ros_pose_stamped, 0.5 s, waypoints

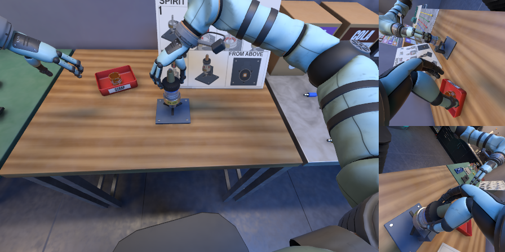R 512 -67 146, -1 0 -100, -8 100 0, 48, tips 12 7 105, 18 67 106, 4 68 105. L 585 211 164, 33 -2 -94, 16 99 4, 62, tips 13 -2 105, 18 -77 106, 4 -76 105. Base. Camera 148 -19 454, 55 -17 -82, -24 -97 4
right_pose: {position: {x: 0.5117, y: -0.0669, z: 0.1461}, orientation: {x: 0.041, y: -0.999, z: -0.001, w: 0.004}}
right_gripper: {position: 0.0475}
right_thumb: {thumb_x: 0.0122, thumb_y: 0.0072, thumb_z: 0.1047}
right_index: {index_x: 0.0183, index_y: 0.0668, index_z: 0.1056}
right_middle: {middle_x: 0.0035, middle_y: 0.0679, middle_z: 0.1053}
left_pose: {position: {x: 0.5850, y: 0.2110, z: 0.1638}, orientation: {x: 0.083, y: 0.982, z: 0.005, w: 0.170}}
left_gripper: {position: 0.0615}
left_thumb: {thumb_x: 0.0130, thumb_y: -0.0022, thumb_z: 0.1048}
left_index: {index_x: 0.0176, index_y: -0.0766, index_z: 0.1055}
left_middle: {middle_x: 0.0035, middle_y: -0.0760, middle_z: 0.1051}
base: {forward: 0.0000, left: 0.0000, turn_left: 0.000}

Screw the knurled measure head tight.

right_pose: {position: {x: 0.5129, y: -0.0689, z: 0.1438}, orientation: {x: 0.367, y: -0.930, z: 0.001, w: 0.006}}
right_gripper: {position: 0.0625}
right_thumb: {thumb_x: 0.0121, thumb_y: 0.0013, thumb_z: 0.1046}
right_index: {index_x: 0.0181, index_y: 0.0779, index_z: 0.1056}
right_middle: {middle_x: 0.0035, middle_y: 0.0767, middle_z: 0.1053}
left_pose: {position: {x: 0.5853, y: 0.2112, z: 0.1636}, orientation: {x: 0.083, y: 0.982, z: 0.004, w: 0.170}}
left_gripper: {position: 0.0619}
left_thumb: {thumb_x: 0.0131, thumb_y: -0.0014, thumb_z: 0.1048}
left_index: {index_x: 0.0176, index_y: -0.0767, index_z: 0.1055}
left_middle: {middle_x: 0.0036, middle_y: -0.0759, middle_z: 0.1059}
base: {forward: 0.0000, left: -0.0001, turn_left: 0.000}
